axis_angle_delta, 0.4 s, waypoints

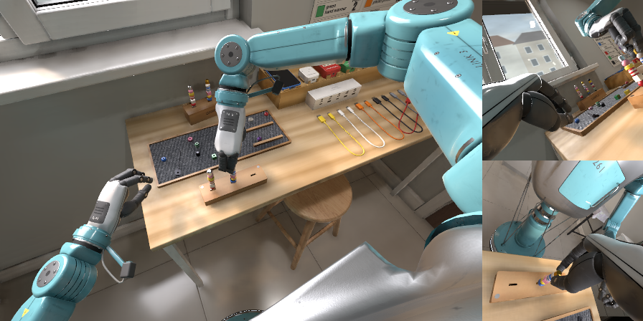R 443 -169 99, 1 2 -100, -74 67 0, 2, tips 15 35 125, 16 60 126, 6 43 74. L 519 21 55, 50 -64 -59, -54 30 -79, 2, tips 15 -38 124, 21 -55 125, 4 -56 125. Base. Camera 166 -36 524, 52 -29 -80, -49 -87 0

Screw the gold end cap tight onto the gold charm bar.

right position: 0.0 0.0 0.0; gripper: 0.0; thumb: 0.1 0.9 -0.3; index: 0.1 -0.8 -0.3; middle: 0.0 0.0 -0.3
left gripper: 0.2; thumb: 0.0 0.0 0.0; index: 0.0 0.0 0.0; middle: 0.0 0.0 0.0
base: 0.0 0.0 0.0
